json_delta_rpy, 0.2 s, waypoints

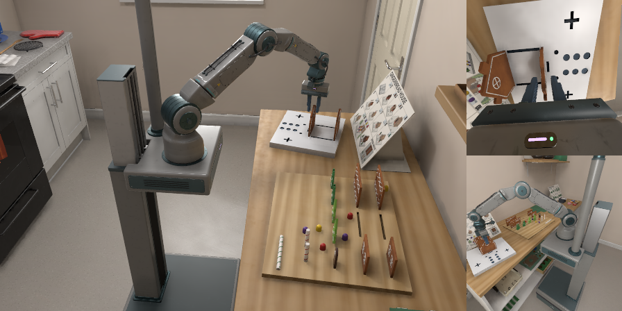R 542 422 134, 0 0 -100, -97 23 0, 26. Base. Camera 395 -1271 984, -10 83 -55, 99 11 -1

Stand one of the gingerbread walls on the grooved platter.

{"arm": {"position": {"x": -0.5, "y": -0.6, "z": 16.8}, "rotation": {"roll": 0.1, "pitch": 0.1, "yaw": 0.1}}, "base": {"forward": -0.1, "left": 0.0, "turn_left": 0.0}}
